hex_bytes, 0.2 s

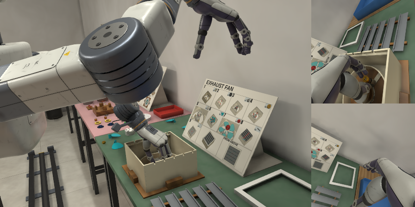R 153 85 678, 0 100 0, 98 0 17, 96, tips 15 -12 123, 21 106 124, 4 106 125, -13 107 122, -28 104 102. L -31 480 853, 5 100 3, -89 3 45, 22, tips 16 -28 124, 24 -65 125, 6 -65 125, -10 -41 60, -22 -40 54. Base. Camera 1346, -2 29 96, 100 8 0

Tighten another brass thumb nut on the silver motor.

8008008008008008000008008008008008008008008008008008008008008008007FE8037FE7E67FE5EAC6E80080080080080080080080080080E81782380E80082C800800800
